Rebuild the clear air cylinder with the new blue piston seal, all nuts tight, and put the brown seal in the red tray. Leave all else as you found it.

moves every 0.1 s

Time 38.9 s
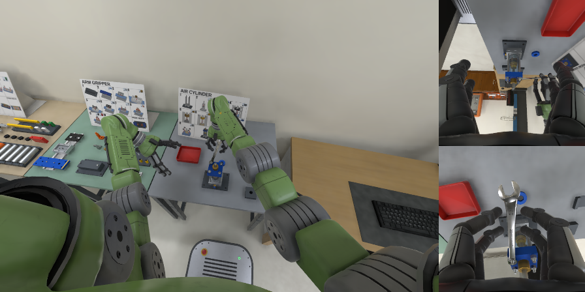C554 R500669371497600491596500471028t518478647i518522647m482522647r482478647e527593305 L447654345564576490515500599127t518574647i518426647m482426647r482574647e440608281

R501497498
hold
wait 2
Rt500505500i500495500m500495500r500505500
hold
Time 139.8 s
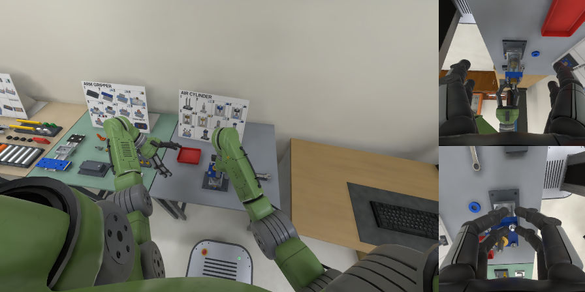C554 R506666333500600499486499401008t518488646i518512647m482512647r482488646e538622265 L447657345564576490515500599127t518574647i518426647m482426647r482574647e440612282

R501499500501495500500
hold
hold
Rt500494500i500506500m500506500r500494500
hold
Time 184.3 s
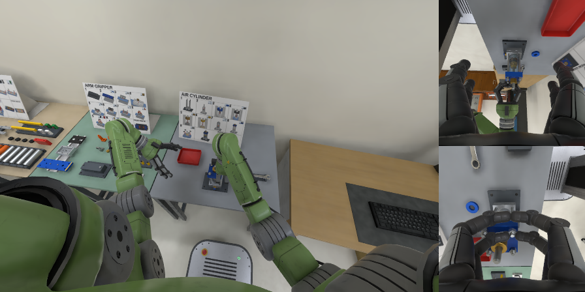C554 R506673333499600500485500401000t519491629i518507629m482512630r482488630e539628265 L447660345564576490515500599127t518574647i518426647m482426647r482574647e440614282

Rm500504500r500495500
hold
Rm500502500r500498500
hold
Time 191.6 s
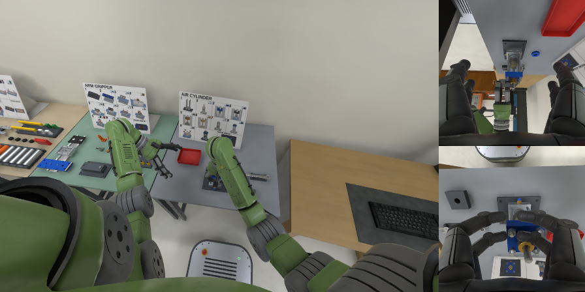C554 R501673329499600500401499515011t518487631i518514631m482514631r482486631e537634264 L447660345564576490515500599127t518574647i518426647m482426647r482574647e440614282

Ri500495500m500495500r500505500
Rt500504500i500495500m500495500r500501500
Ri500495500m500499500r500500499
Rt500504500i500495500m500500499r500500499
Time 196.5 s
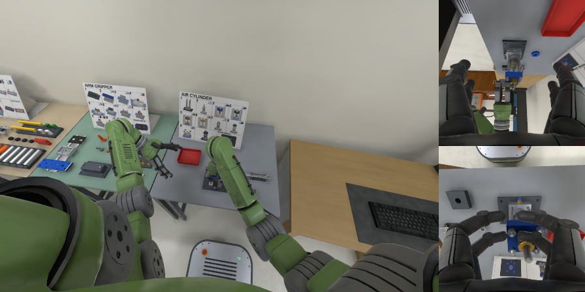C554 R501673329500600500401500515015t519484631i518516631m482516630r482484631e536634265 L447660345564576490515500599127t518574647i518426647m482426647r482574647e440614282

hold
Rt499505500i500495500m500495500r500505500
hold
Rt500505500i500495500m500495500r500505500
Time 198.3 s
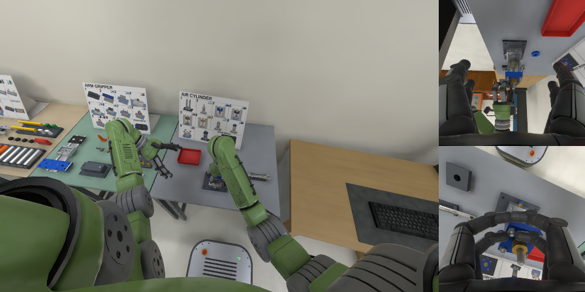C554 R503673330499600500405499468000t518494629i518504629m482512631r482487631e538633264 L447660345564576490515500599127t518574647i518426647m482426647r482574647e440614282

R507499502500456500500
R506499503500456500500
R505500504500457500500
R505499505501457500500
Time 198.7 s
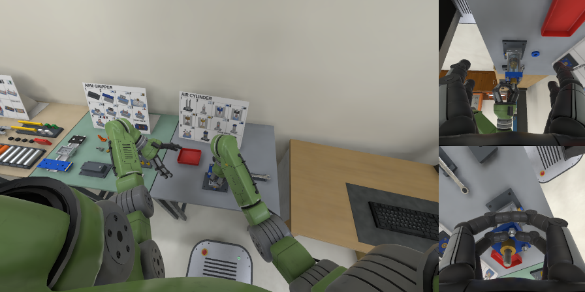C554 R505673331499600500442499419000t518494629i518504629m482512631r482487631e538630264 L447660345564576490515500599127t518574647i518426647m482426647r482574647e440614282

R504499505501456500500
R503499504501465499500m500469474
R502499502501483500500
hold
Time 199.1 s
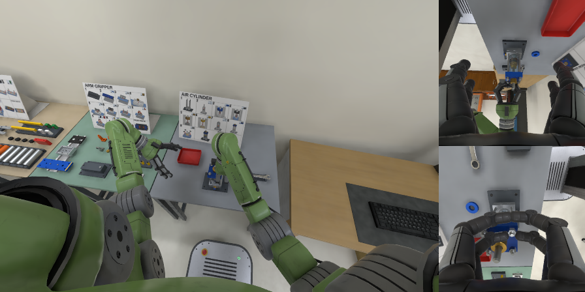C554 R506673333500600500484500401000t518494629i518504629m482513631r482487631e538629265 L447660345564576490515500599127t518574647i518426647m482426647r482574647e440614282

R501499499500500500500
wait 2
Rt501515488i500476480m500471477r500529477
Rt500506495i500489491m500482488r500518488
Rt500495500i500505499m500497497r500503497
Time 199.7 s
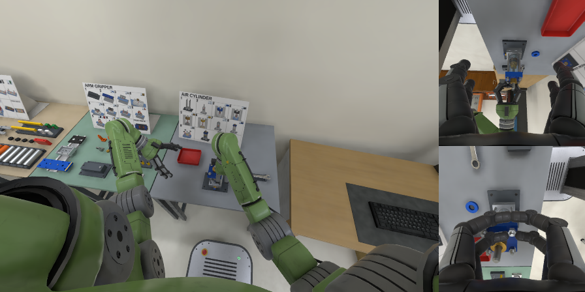C554 R506673333500600500485500401000t519494629i518504629m482512631r482487631e538628265 L447660345564576490515500599127t518574647i518426647m482426647r482574647e440614282

Rt500490502i500512502m500503500r500497500
hold
Rm500504500r500496500
R501500499i500503501m500502500r500498500
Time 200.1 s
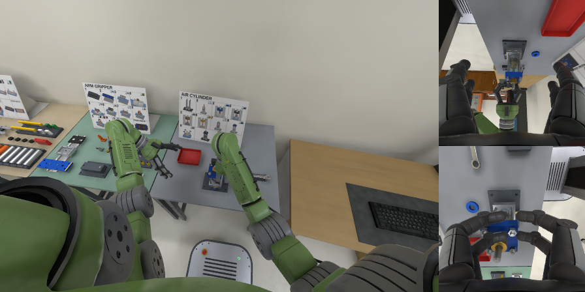C554 R506673333500600500485500401014t519485630i518515630m482515631r482485631e538628265 L447660345564576490515500599127t518574647i518426647m482426647r482574647e440614282

hold
R500500497500509500500r500501500
R499499495500526500500
R499499493500539500500
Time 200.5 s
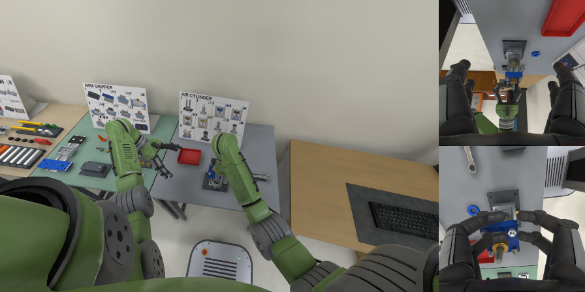C554 R506673333500600500476500403015t519484631i518515630m482516631r482484630e538629265 L447660345564576490515500599127t518574647i518426647m482426647r482574647e440614282

R498500493500543500500
R497500493500544500500
R496499495500544500500
R495499496500544500500
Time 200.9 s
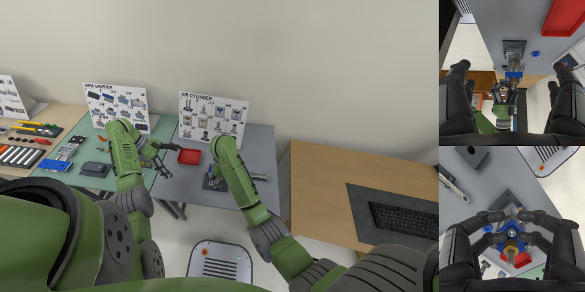C554 R504673330500600500419500441015t519484631i518515630m482516631r482485630e538632264 L447660345564576490515500599127t518574647i518426647m482426647r482574647e440614282

R494500496500543501500
R494499497500543501500
R494499498500544500500
R496499499500534500500
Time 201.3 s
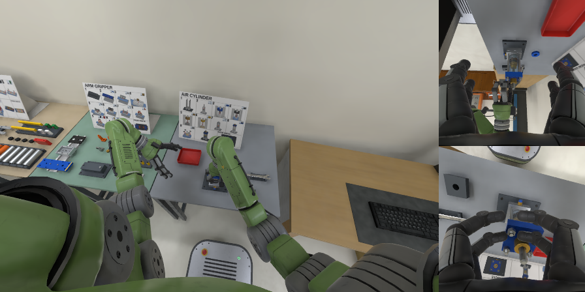C554 R502673329499600500400499491015t519484631i518515630m482516631r482485630e537634264 L447660345564576490515500599127t518574647i518426647m482426647r482574647e440614282

R499499499500518500500
R500499499
hold
hold
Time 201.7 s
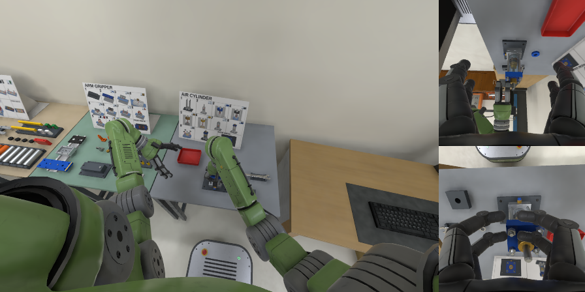C554 R501673329500600500401500515015t519484631i518515630m482516631r482485630e536634265 L447660345564576490515500599127t518574647i518426647m482426647r482574647e440614282

Rt500505500i500495500m500495500r500505500
hold
Rt500505500i500495500m500495500r500505500
Rt500504500i500495500m500495500r500499500
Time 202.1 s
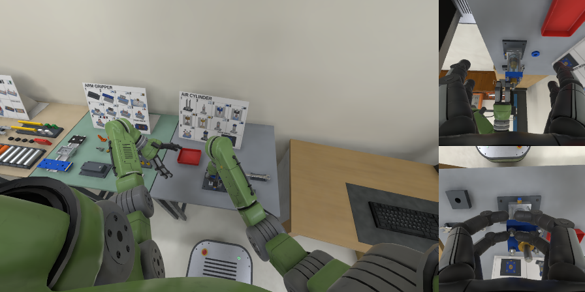C554 R501673329500600500401500515006t519489631i518511631m482512631r482488631e536634265 L447660345564576490515500599127t518574647i518426647m482426647r482574647e440614282

Rt500503500i500495500m500498500r500499500
Rt500503500i500495500m500500499
Rt500504500i500496500m500501500
Rt500504500m500501500
Rt500501498i500496497m500496498r500504498
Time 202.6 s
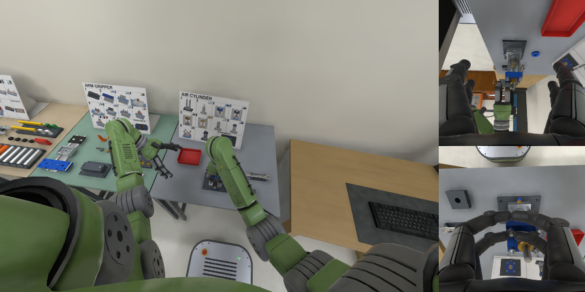C554 R501673329500600500401500515000t519494631i518506632m482511631r482487631e536634265 L447660345564576490515500599127t518574647i518426647m482426647r482574647e440614282

Rt500501497i500494496m500494497r500506497
Rt500503497i500493496m500493497r500507497
Rm500492497
R502499499500490500500i500494497r500508497
R505499499500474500500t500504498i500493496m500491496r500509496
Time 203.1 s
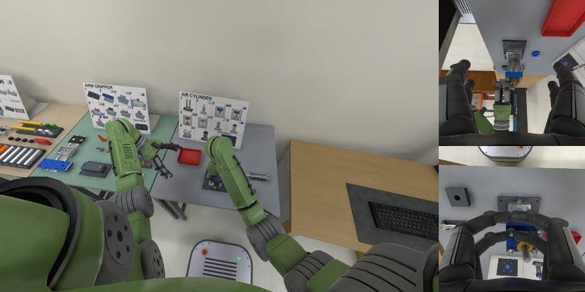C554 R501673329500600500401500510000t519493630i518505630m482511631r482487631e536634265 L447660345564576490515500599127t518574647i518426647m482426647r482574647e440614282

R507500499500461500500t500505497i500492495m500490495r500510495
R508500501500457500500i500491495m500489494r500511494
R508500502500456500500t500506497
R508500503500456500500t500506496i500490494m500488493r500512493
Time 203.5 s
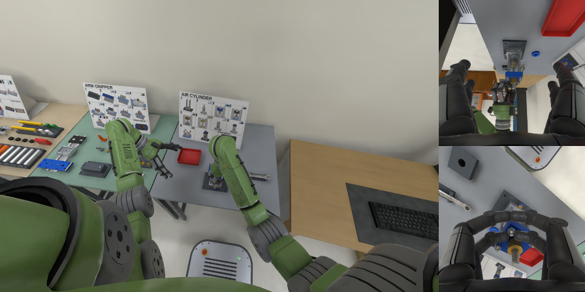C554 R504673330499600500415499447000t519493630i518504630m482511631r482487631e538632264 L447660346564576490515500599127t518574647i518426647m482426647r482574647e440614282

R507500504500457500500t500507496i500489493m500487492r500513493
R506500505500457500500t500507495m500486491r500513492
R505500506501457500500t500508495i500488492m500485491r500514492
R504500506501456500500i500487491m500484490r500515491
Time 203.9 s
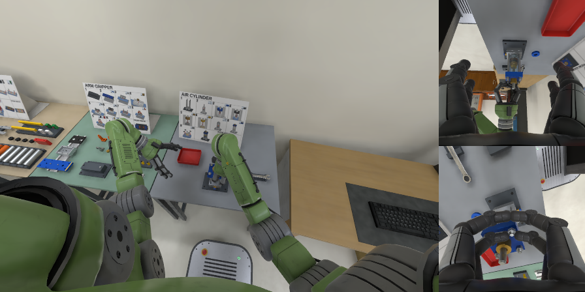C554 R506673332499600500463499407000t519493630i518504630m482511631r482488631e538630265 L447660346564576490515500599127t518574647i518426647m482426647r482574647e440614282

R503500505501466499500t500509494i500486491m500483490
R502500503501483499500i500485490m500482489r500516490
Rt500510494r500517490
R501500500500500500500t500510493i500484489m500481488r500518489
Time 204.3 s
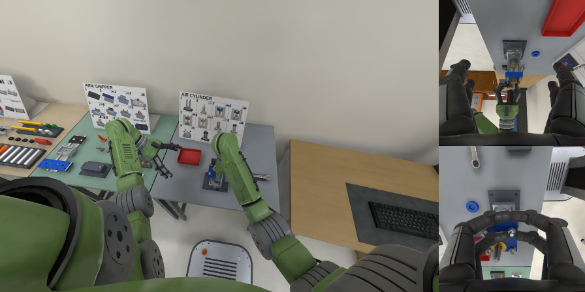C554 R506673333500600500486500401000t519494630i518504630m482511631r482488631e538629266 L447660346564576490515500599127t518574647i518426647m482426647r482574647e440614282

Rt499511492i500483488m500480487r500518488
Ri500483488r500519488
Rt500509493i500486489m500481488r500517489
Rt500502497i500496495m500490493r500509494
Rt500494500i500507500m500500498r500500498
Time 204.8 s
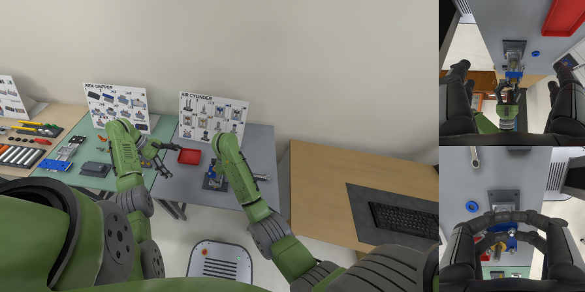C554 R506673333500600500486500401000t518493629i518504629m482511631r482488631e538629266 L447660346564576490515500599127t518574647i518426647m482426647r482574647e440614282

Rt500491501i500511501m500504499r500497499
Ri500510502m500505500r500496500
hold
Rm500502501
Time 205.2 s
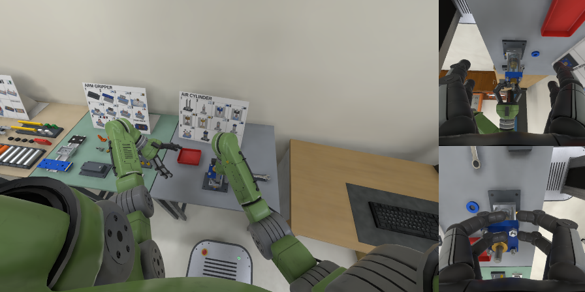C554 R506673333500600500485500401013t518485630i518514630m482516630r482485630e538629265 L447660345564576490515500599127t518574647i518426647m482426647r482574647e440614282

hold
R500499497500509500500i500501500
R500499495500526500500
R499499493500539500500
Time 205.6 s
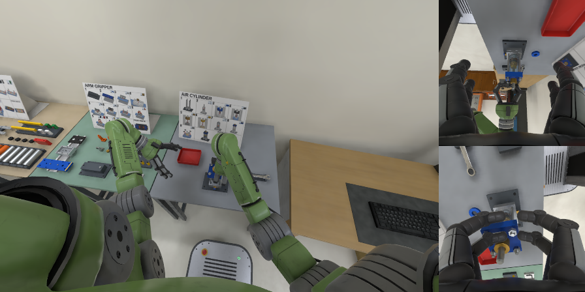C554 R506673332500600500462500407015t518484630i518515631m482516631r482484630e538629265 L447660345564576490515500599127t518574647i518426647m482426647r482574647e440614282

R498499493500543500500
R497500494500543500500
R496500495500544500500
R495499495500544500500
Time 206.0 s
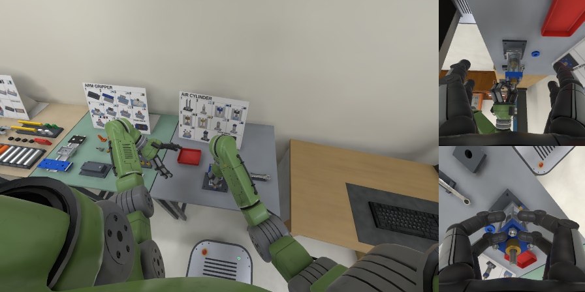C554 R504673330500600500415500447015t518484630i518516631m482516631r482484630e538632264 L447660345564576490515500599127t518574647i518426647m482426647r482574647e440614282

R494499496500544501500
R494499497500543501500
R494500498500543500500
R496499499500534500500
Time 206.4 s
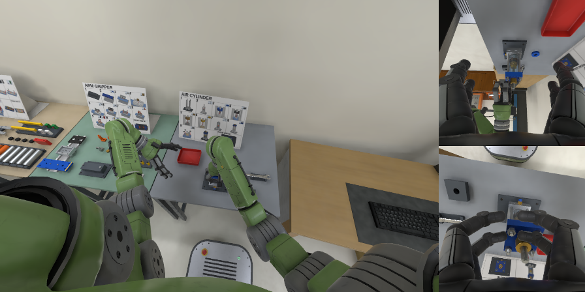C554 R502673329500600500400500499015t518484630i518516631m482516631r482484630e537634264 L447660345564576490515500599127t518574647i518426647m482426647r482574647e440614282

R498499498500518500500
hold
R501500498
hold
Rt500505500i500495500m500494499r500505500
hold
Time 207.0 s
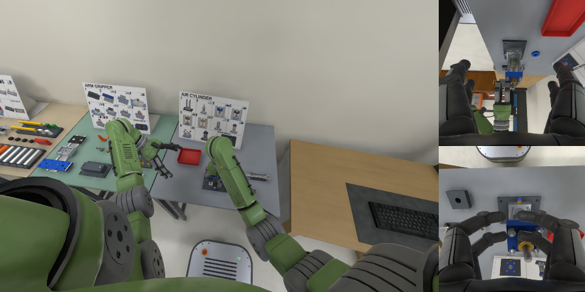C554 R501673329500600500401500515015t518485630i518515631m482516631r482484630e536634265 L447660345564576490515500599127t518574647i518426647m482426647r482574647e440614282

Ri500495500
Rt500503500i500495500m500495500r500500499
Rt500503500i500495500m500500499r500500499
Rt500503500i500495500m500500499
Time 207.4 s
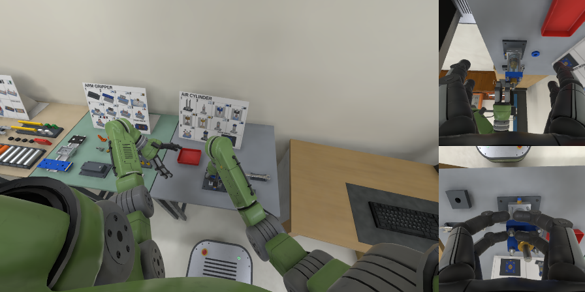C554 R501672329500600500401500515002t518491630i518508631m482512631r482486631e536634265 L447660345564576490515500599127t518574647i518426647m482426647r482574647e440614282

Rt500504500i500496500
Rt500504500i500497500
Rt500499500i500499499
Rt500504496i500490494m500491496r500509496
Rt500512491i500480485m500480488r500520488
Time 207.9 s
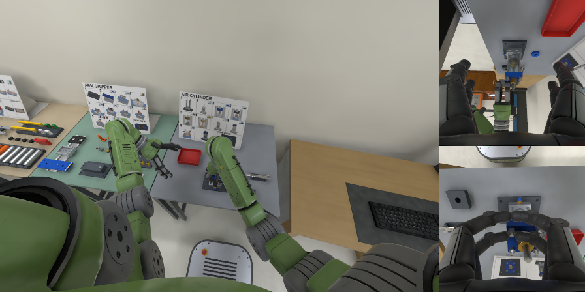C554 R501673329500600500401500515000t518493630i518505630m482512630r482487630e536634265 L447660345564576490515500599127t518574647i518426647m482426647r482574647e440614282

Rt500519485i500472476m500471478r500529478
Rt500520484i500472474m500469474r500531475
hold
R503499499500491500500
R505499499500474500500
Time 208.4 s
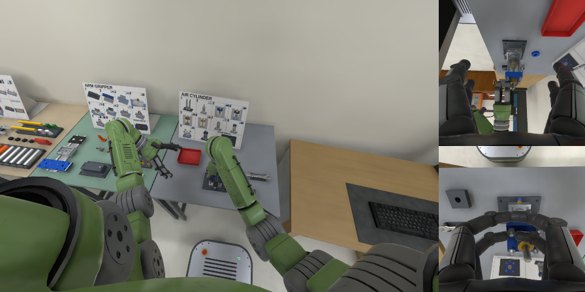C554 R501673329500600500401500510000t518495629i518504629m482512631r482486630e536634264 L447660345564576490515500599127t518574647i518426647m482426647r482574647e440614282

R507500500500461500500m500469474
R508500501500457500500
R507499502500457500500
R507500503500456500500
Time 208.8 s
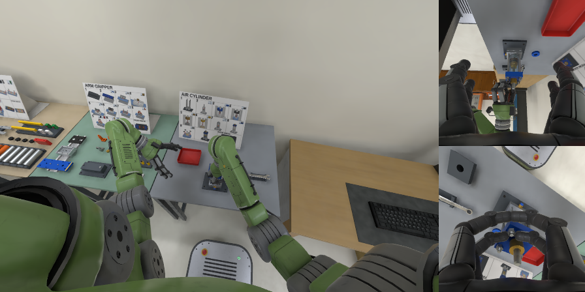C554 R503673330500600500408500461000t518495629i518504629m482512631r482487631e538632264 L447660346564576490515500599127t518574647i518426647m482426647r482574647e440614282

R506500504500456500500
R506500505501457500500
R505500506501457500500
R504500506501456500500
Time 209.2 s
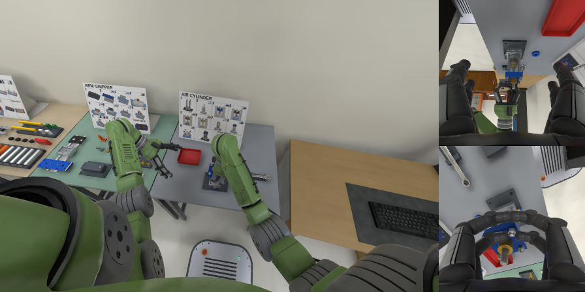C554 R506673332499600500448500414000t518495629i518504629m482512631r482487631e538630265 L447660346564576490515500599127t518574647i518426647m482426647r482574647e440614282

R502500505500466499500
R501500503500483499500
R501500501500495500500
hold
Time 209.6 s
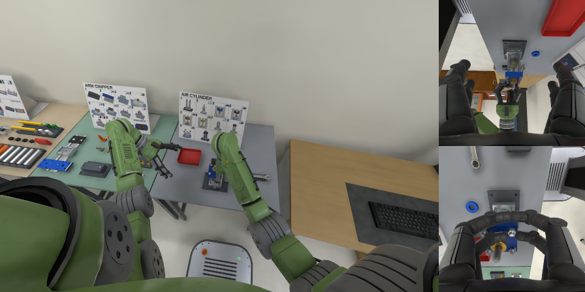C554 R506672333500600500486499401000t518495629i518504629m482512631r482487631e538629266 L447660346564576490515500599127t518574647i518426647m482426647r482574647e440614282

hold
Rt500516487i500475478m500471477r500528478
Rt500506494i500487490m500482488r500518489
Rt500495500i500505499m500497498r500504498
Rt500490501i500512501m500503500r500498500
Rm500504500r500497500
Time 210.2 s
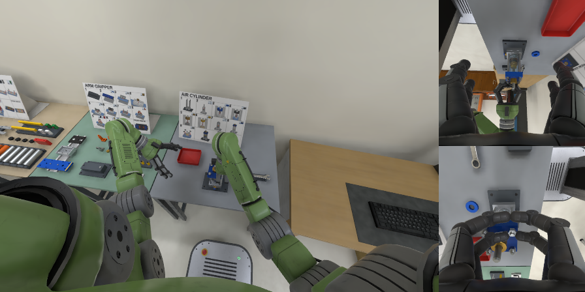C554 R506673333500600500486500401001t518490629i518507629m482513631r482487630e538629266 L447660346564576490515500599127t518574647i518426647m482426647r482574647e440614282

Ri500508502r500496500
Rr500498500
Rm500500499
R500499497501510500500m500499499
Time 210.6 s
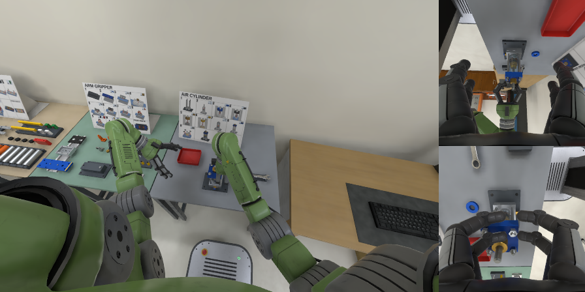C554 R506673333500600500485500401015t518484630i518515630m482516631r482484630e538629265 L447660345564576490515500599127t518574647i518426647m482426647r482574647e440614282

R499499495500526500500m500499500
R498499493500539500500
R498499493500543500500
R497499494500544500500
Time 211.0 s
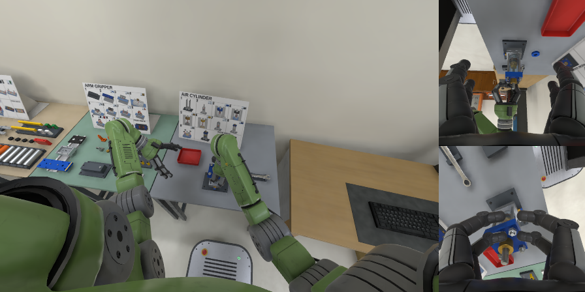C554 R505672331500600500442500419015t518484630i518515630m482515631r482484630e538631264 L447660345564576490515500599127t518574647i518426647m482426647r482574647e440614282

R496500494500544500500
R495500494499544500500
R495500496500543501500
R494499497500543501500
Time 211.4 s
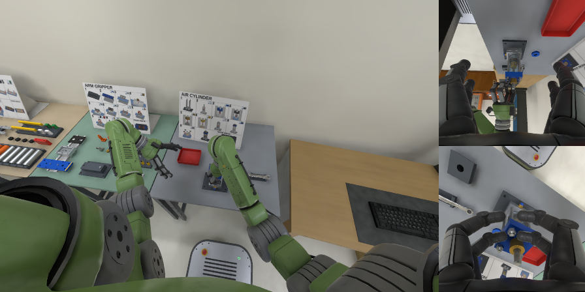C554 R503672330500600500405500468015t518484630i518515630m482515631r482484630e537633264 L447660345564576490515500599127t518574647i518426647m482426647r482574647e440614282

R494500498500544500500
R495499499500535500500
R498499499500518500500
hold
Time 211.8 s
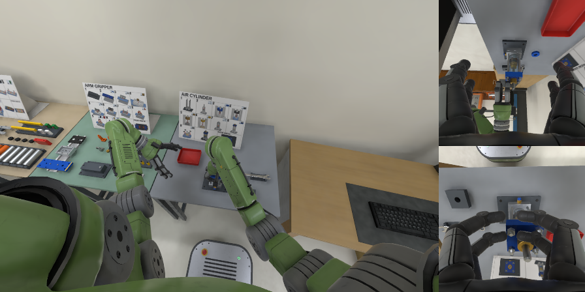C554 R501673329500600500401500515015t518484630i518515630m482515631r482484630e536634265 L447660345564576490515500599127t518574647i518426647m482426647r482574647e440614282

hold
Rt500503500i500497500m500497500r500503500
Rt500505500i500495500m500495500r500505500
Rm500495500
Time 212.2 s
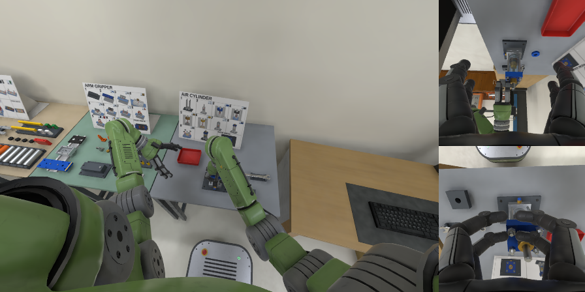C554 R501673329500600500401500515008t518488630i518512631m482512631r482487631e536634265 L447660345564576490515500599127t518574647i518426647m482426647r482574647e440614282

Rt500504500i500495500m500495500r500505500
Rt500503500i500495500m500495500r500499500
Rt500503500i500495500m500500499r500500499
Rt500503500i500495500m500500499r500500499
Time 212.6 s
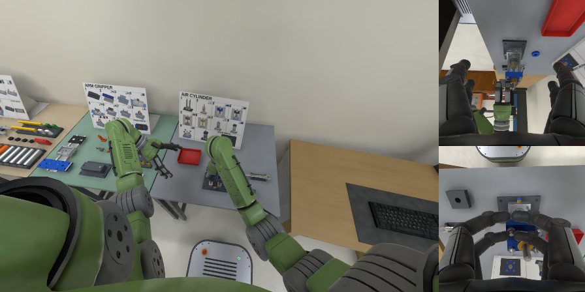C554 R501672330500600500401500515000t518491630i518507631m482510631r482487631e536634265 L447660345564576490515500599127t518574647i518426647m482426647r482574647e440614282

Rt500504500
Rt500504500
Rt500501498i500496497m500496498r500504498
Rt500501497i500494496m500494497r500505497
Rt500503497i500492496m500493497r500507497
R501500499500497500500i500493496m500492496
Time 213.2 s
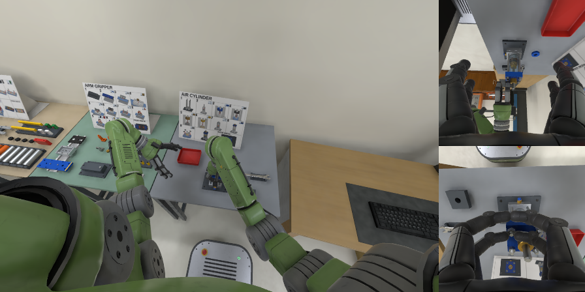C554 R501673329500600500401500515000t518492630i518504630m482511631r482487630e536634265 L447660345564576490515500599127t518574647i518426647m482426647r482574647e440614282

R504499499500483500500t500505498i500493496m500491496r500508496
R506499499500467500500i500492495m500491495r500509495
R508500500500458500500t500505497i500491495m500490495r500510495
R508500501500456500500t500506497i500490494m500489494r500511495
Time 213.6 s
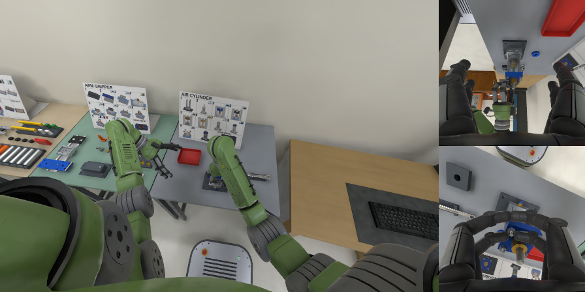C554 R503672330500600500403500476000t518493630i518504630m482511631r482487631e537633264 L447660345564576490515500599127t518574647i518426647m482426647r482574647e440614282

R508500502500456500500t500506496m500488493r500512494
R507500503500456500500t500507496i500489493m500487493r500512493
R506500505500457500500i500488492m500486492r500513492
R505500505501456500500t500508495i500487492r500514492
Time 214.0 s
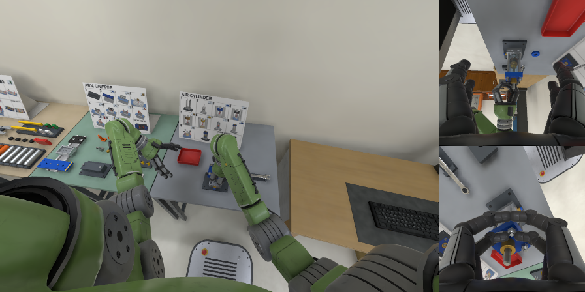C554 R505672331500600500436499423000t518493630i518504630m482511631r482488631e538631265 L447660346564576490515500599127t518574647i518426647m482426647r482574647e440614282

R505500506501456500500i500487491m500484491
R504500506500459500500t500509494i500486490m500484490r500515491
R502500504500475500500i500485490m500483490r500516491
R502500502501490500500t500510494i500485489m500482489r500517490
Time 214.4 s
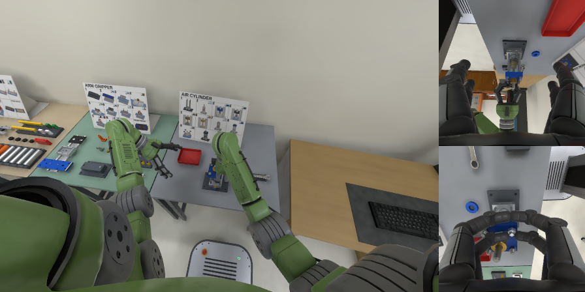C554 R506672333499600499484499401000t518493630i518504630m482511631r482488631e538629266 L447660346564576490515500599127t518574647i518426647m482426647r482574647e440614282

Rt500510493i500484488m500481488r500517489
Rt500511493i500483488r500518489
R501500500
Rt500506495i500489492m500486491r500513492
Rt500498498i500501497m500496496r500504496
Rt500492501i500510500m500503500r500497500
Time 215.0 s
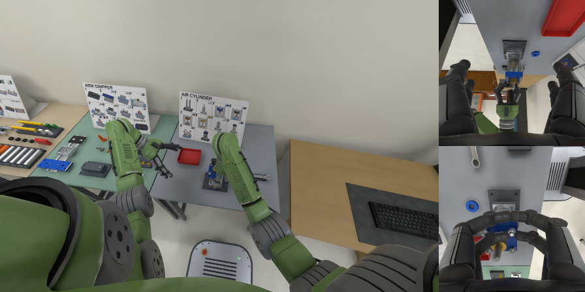C554 R506672333499600500486500401000t518493630i518504630m482511631r482488631e538629266 L447660346564576490515500599127t518574647i518426647m482426647r482574647e440614282

Rt500492501i500511501m500504500r500496500
Rm500504501r500495501
Rm500504500r500498500
Ri500502500m500501500r500499500
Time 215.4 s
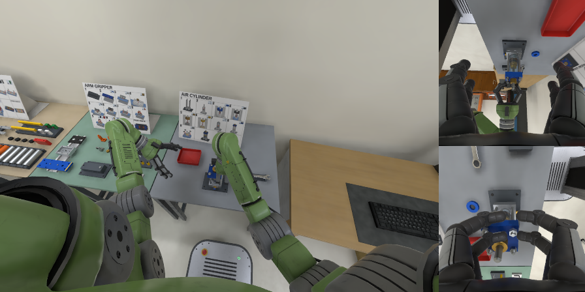C554 R506673333499600500486500401014t518485630i518514631m482516631r482484631e538629265 L447660345564576490515500599127t518574647i518426647m482426647r482574647e440614282

R500499498500503500500
R500499496500518500500
R499499494500534500500
R498500493500542500500
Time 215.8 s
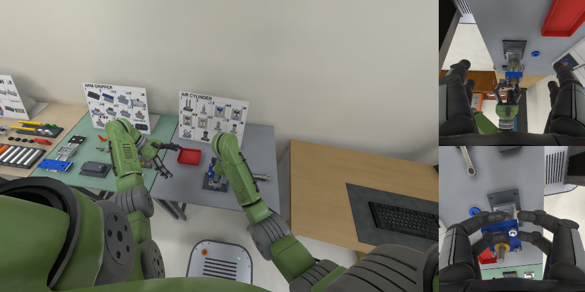C554 R506672332500600500462500407015t518484630i518515630m482516631r482484630e538630265 L447660345564576490515500599127t518574647i518426647m482426647r482574647e440614282

R497500493500544500500
R496500494499544500500
R496499495499544500500
R495499496500543500500
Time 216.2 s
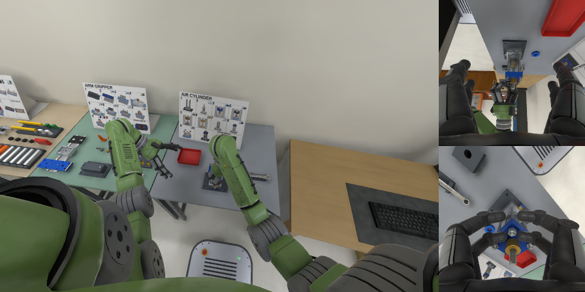C554 R504672330500600500415500448015t518484630i518515630m482516631r482484630e538632264 L447660345564576490515500599127t518574647i518426647m482426647r482574647e440614282

R495500496500543500500
R494500497500543501500
R494499498500541501500
R497499499500526500500
